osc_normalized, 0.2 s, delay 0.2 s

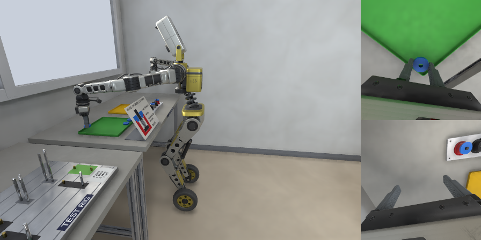R 336 -348 172, 0 0 -100, -9 100 0, 110. L 531 473 47, 0 0 -100, -50 87 0, 38. Base. Camera -151 1414 449, 12 -93 -34, -99 -13 0

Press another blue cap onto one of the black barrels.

[0.000, 0.000, 0.000, 0.000, 0.000, 0.000, -1.00, -0.042, -0.105, 0.100, 0.001, -0.003, -0.025, 1.00, 0.000, 0.000, 0.000]
